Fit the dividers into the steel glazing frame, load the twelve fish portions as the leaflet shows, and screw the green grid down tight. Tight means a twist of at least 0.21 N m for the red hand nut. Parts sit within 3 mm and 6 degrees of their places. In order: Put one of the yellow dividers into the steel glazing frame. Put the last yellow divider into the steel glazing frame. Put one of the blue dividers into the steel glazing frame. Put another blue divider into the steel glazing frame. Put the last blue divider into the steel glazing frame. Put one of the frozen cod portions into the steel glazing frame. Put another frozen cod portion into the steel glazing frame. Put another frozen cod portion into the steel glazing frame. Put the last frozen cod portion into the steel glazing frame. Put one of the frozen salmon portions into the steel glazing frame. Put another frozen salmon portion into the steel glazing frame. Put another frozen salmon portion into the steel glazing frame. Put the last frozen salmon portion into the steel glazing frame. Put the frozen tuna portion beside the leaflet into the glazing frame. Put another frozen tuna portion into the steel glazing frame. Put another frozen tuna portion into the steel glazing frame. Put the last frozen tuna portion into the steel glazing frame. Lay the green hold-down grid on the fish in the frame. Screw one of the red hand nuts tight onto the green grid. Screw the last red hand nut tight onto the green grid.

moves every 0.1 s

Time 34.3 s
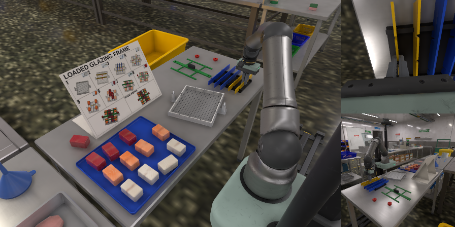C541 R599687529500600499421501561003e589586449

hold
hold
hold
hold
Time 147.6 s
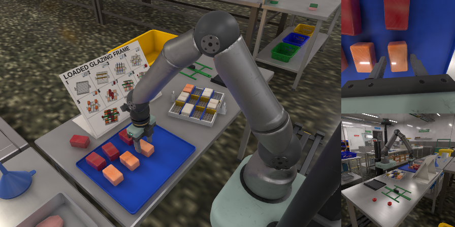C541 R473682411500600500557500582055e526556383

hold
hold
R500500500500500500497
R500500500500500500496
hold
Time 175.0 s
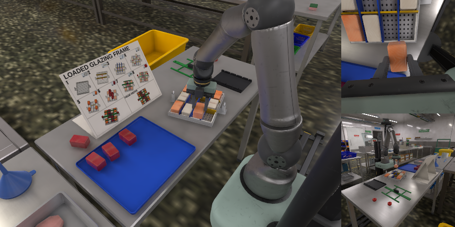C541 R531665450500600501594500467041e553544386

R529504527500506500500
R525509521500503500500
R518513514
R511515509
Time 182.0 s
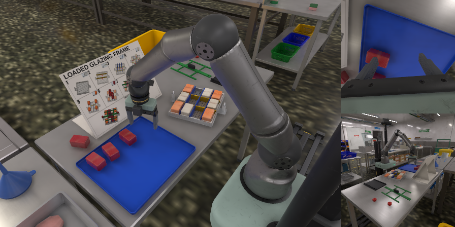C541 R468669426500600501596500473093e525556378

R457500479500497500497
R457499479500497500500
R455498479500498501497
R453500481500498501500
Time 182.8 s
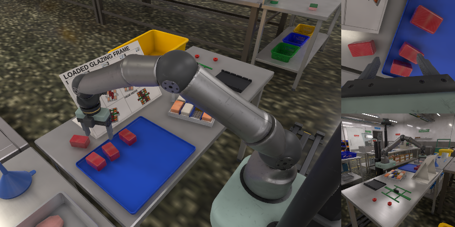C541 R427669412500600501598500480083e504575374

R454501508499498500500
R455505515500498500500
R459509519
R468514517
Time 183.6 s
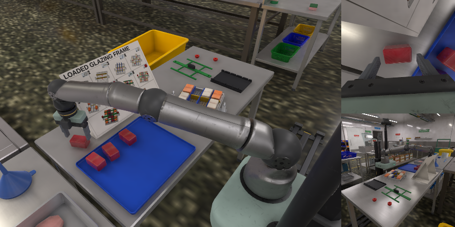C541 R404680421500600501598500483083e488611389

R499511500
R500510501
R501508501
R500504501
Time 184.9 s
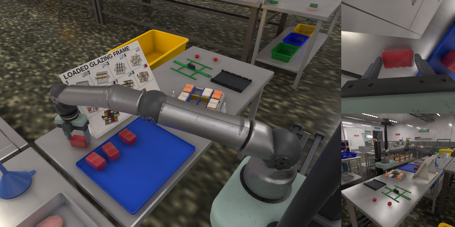C541 R404684421500600501598500483074e488613389

R500500500500500500497
hold
R500500500500500500497
hold
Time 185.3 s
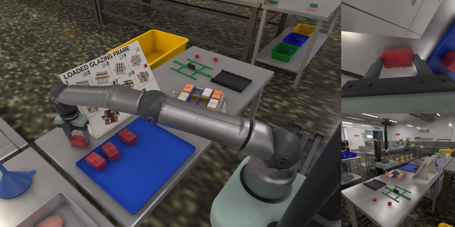C541 R404684421500600501598500483069e488613389

R500500500500500500497
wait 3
R500497500
R500493500
R500486499
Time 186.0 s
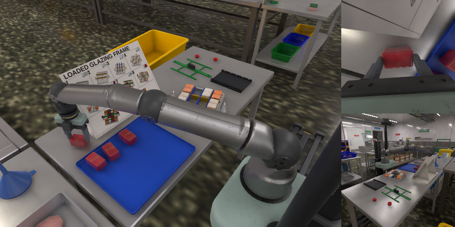C541 R404682421500600501598500483068e488612389

R501481499
R503475499
R508471497
R519472491500499500500
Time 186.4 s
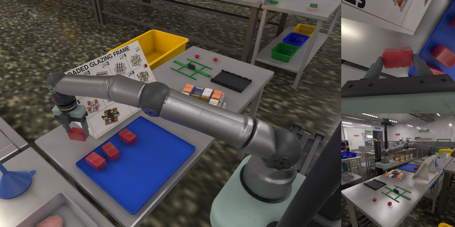C541 R406671420500600501599500483068e490605388

R530477485500498500500
R538485481500496500500
R543494482500494500500e527449474
R548498489500491500500
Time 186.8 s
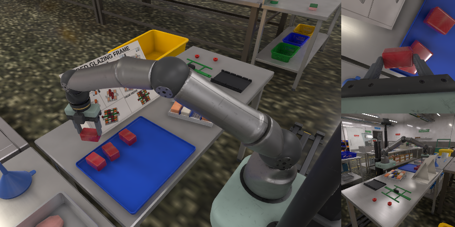C541 R424666412499600501600501490068e500580377

R550499498500488499500
R548500511500487499500
R544501521500486499500
R542500529500485499500
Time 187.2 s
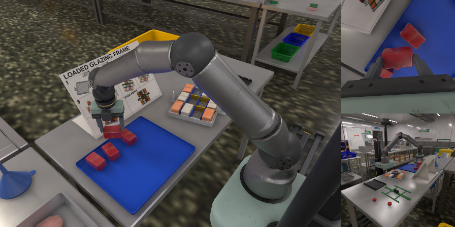C541 R444666419499600501599501512068e513566377

R539499533500485499500
R537498534500485500500
R536498535500485500500
R537498536500486499500
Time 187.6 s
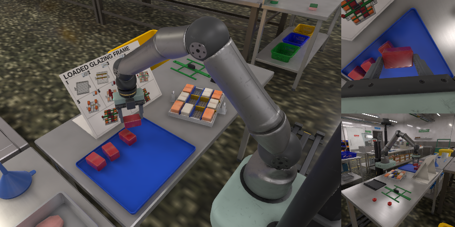C541 R461665434499600501594501534068e521560385

R537499538500486499500
R535499538500485500500
R534500536500485500500
R534501535500486499500
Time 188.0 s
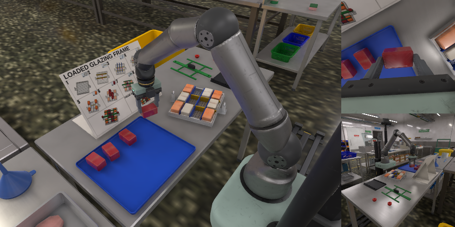C541 R477665451499600500584501554068e528558394

R536501535500486499500
R537501535500485500500
R537500534500485500500
R537499534500485500500
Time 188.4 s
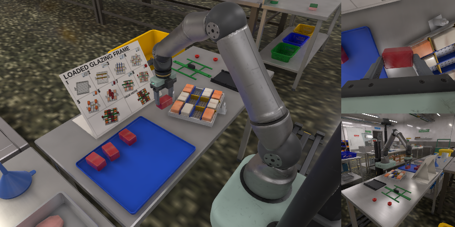C541 R491666464499600500571500570068e535557403

R537499534500485500500
R537500535500486500500
R536501536500486500500
R535500535501486500500e511507519
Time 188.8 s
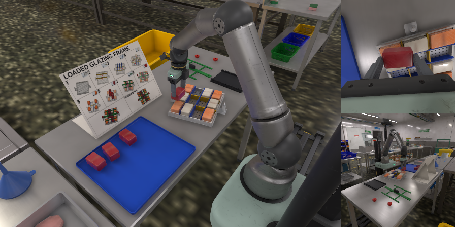C541 R509666482499600500551501586068e541558412

R535500534501488500500e510507518
R535499534500490500500
R535499535500492500500
R532503532500495500500
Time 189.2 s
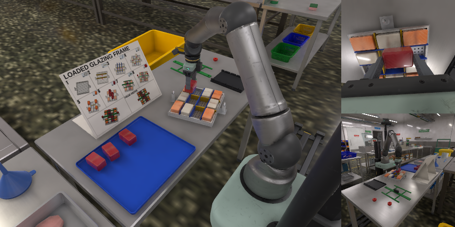C541 R525666497499600500538501592068e547562421

R527507528
R520511520
R514513513
R508512507501499500500
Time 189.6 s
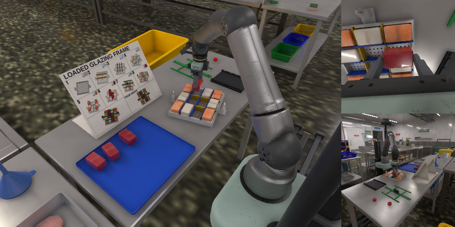C541 R533671505499600500538501593068e550567429

R504511503
R501509501
R500507500
R500504500
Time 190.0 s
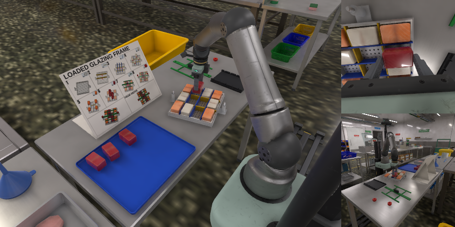C541 R534674506499600500537500593068e550569430

hold
hold
hold
R499501499
R498503498
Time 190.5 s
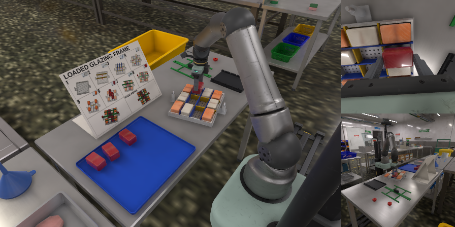C541 R533675506499600500537500593068e550569431

R499505498
R500507499
R500509500
R500509500
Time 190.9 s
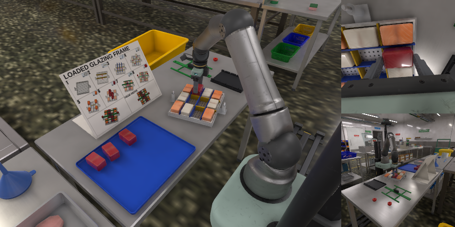C541 R533679505499600500537500593068e549570431

R500508500
R500508500
R500507500
R500505501
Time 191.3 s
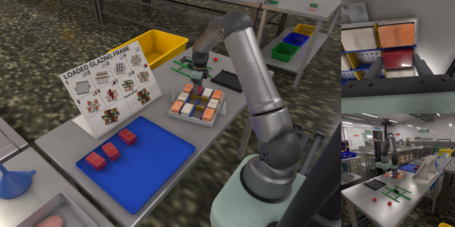C541 R533682505499600500537500593068e549571433

hold
R500500500
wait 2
R500500500500500500512
hold
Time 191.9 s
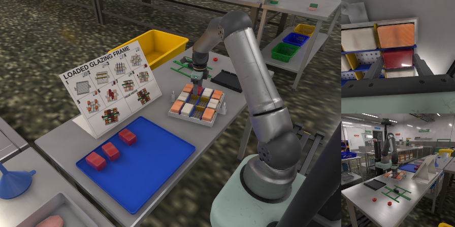C541 R533682505499600500537500593074e549572433

hold
hold
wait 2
R500497500
R500493500
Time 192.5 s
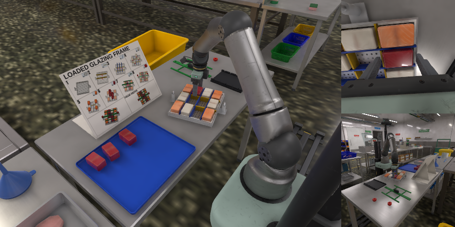C541 R533681506499600500537500593080e549572433

R500490500
R499487499
R497483496
R493480492
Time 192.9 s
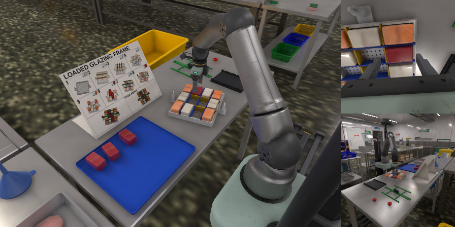C541 R532675504499600500537500593080e549569430

R484482483500498500500
R476487474499497500500
R470492469499494500500
R468496467500492499500
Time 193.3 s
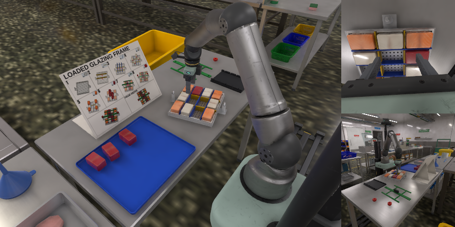C541 R521670493499600500530501595080e547563422

R467498466500489499500
R466499465500487500500
R467500464500486500500
R467500463500486500500
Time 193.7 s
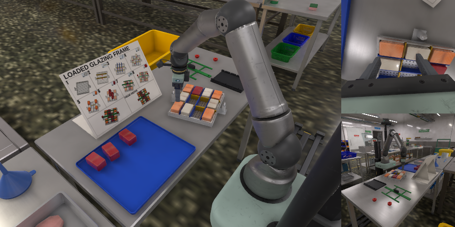C541 R506669477500600500511500599080e544559414

R466499463500486500500
R466500464499486500500
R465501465499486500500
R465502467500486500500
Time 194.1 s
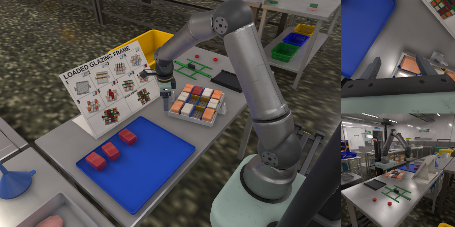C541 R491669461500600500489500599080e540557407

R466501467500486500500e487500487
R467499466500485500503e488500487
R467500465500485500500e489501488
R467501465499486501500e488502489
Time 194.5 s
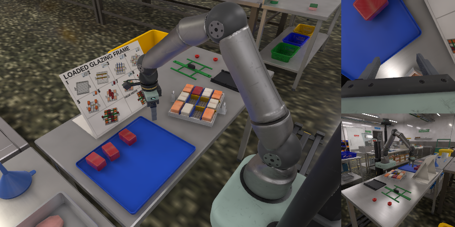C541 R477670446500600500467500594083e535557402

R465500463499486501500e487503489
R465498463500486500500e487503489
R466498463500486500500
R466499464500486500500
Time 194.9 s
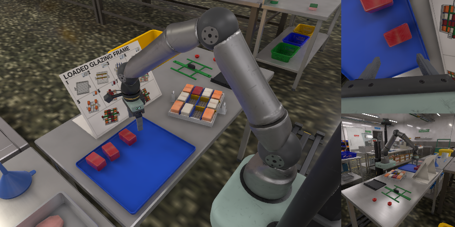C541 R462669429500600499447500585083e529558397

R465499465500487500500
R466500466500489500500
R468504467500491500500
R470508469500493500500
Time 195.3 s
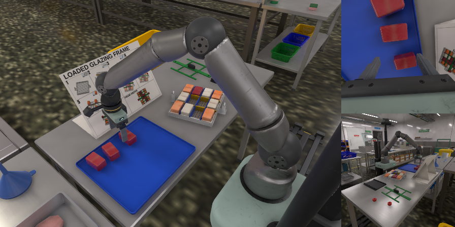C541 R447670414500600499435501576083e521562393

R475513474
R481517482500499501500
R489519490
R495517495
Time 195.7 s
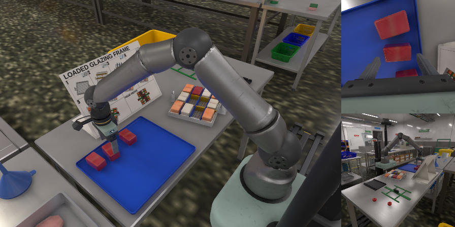C541 R440677407500600500433500574083e514568391

R499513498
R501511499
R501508500
R500506501
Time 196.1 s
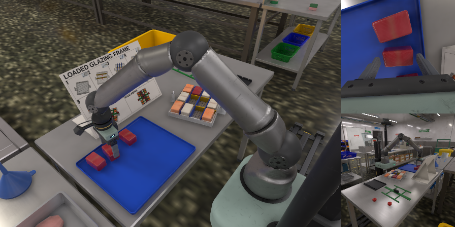C541 R440682407500600499433500574083e512570391

R500504501
hold
hold
R500500500500500500497
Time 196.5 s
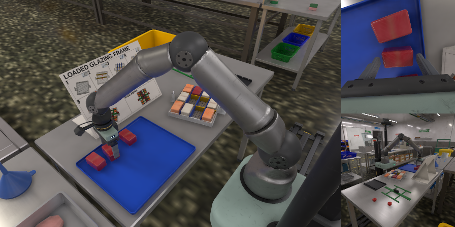C541 R440683407500600499433500574082e511571391

R500500500500500500496
R500500500500500500497
hold
R500500500500500500497
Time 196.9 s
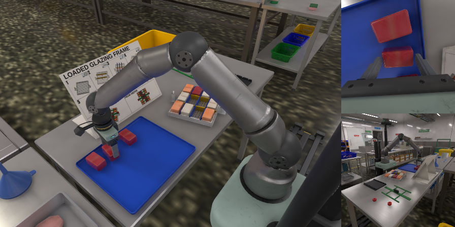C541 R440683407500600499433500574074e511571391

hold
R500500500500500500497
hold
R500500500500500500497
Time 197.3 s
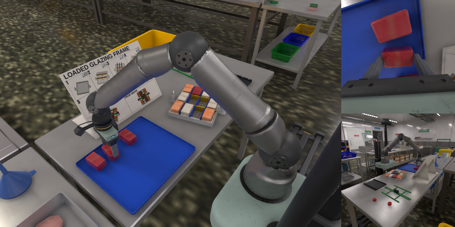C541 R440683407500600499433500574069e511571391

hold
R500500500500500500497
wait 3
R500496499
R500492499
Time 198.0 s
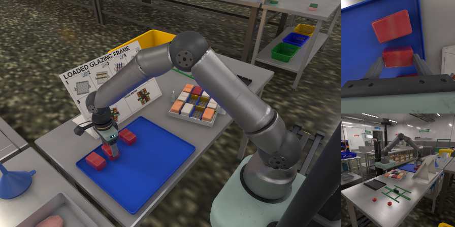C541 R440681407500600499433500574068e512570391

R500486499
R501481500
R504475503
R509471507
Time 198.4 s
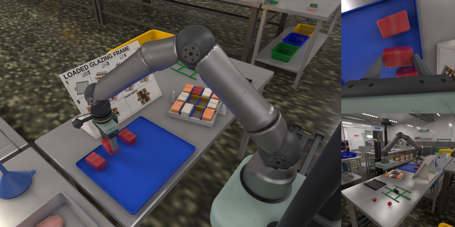C541 R441674407500600500433500574068e515567390

R520473514500501500500
R531479521500504500500
R537486524500509500500
R539492524500513499500
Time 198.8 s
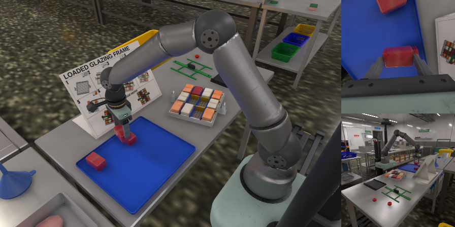C541 R455664417499600500440500580068e526558391

R540497525499516499500
R540499526499518500500
R541500527500518500500
R540501525500518500500
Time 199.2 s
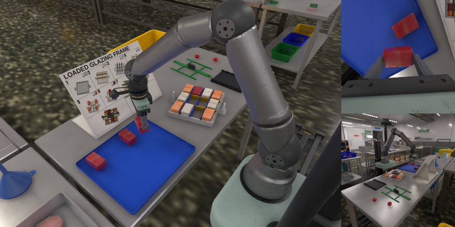C541 R473664428499600499464500593068e536553392

R539501525500518500500
R539500524500518499500
R538499524500518499500
R539500526500518499500
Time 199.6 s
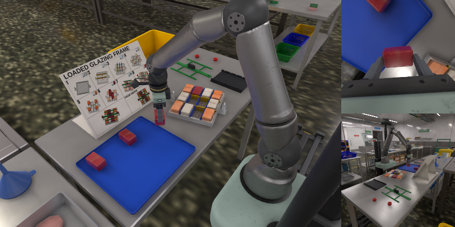C541 R490664439499600499491501600068e543550393

R539501526500518500500
R539501524500518500500
R541500524501518500500
R543500523500517500500
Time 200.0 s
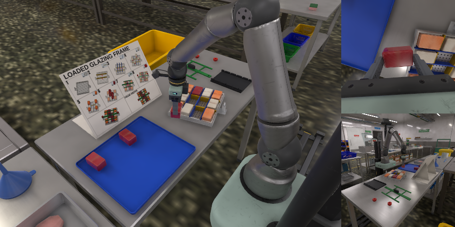C541 R508664450499600500519500598068e550548395

R542501524500515499500
R540502525500513499500
R536505522500509500500e504502508
R531508518500505500500
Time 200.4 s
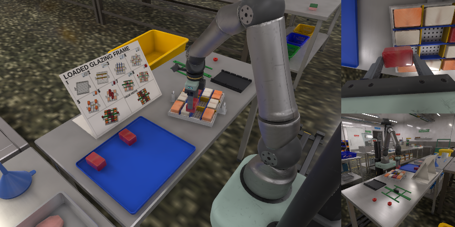C541 R525666460499600500536501593068e553548398

R521512514
R515515510500501500500
R508513506
R503510502
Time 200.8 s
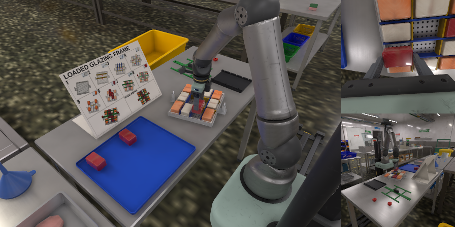C541 R530672464499600499537501593068e553550403

R500508500
R500506500
R500503500
R500501500
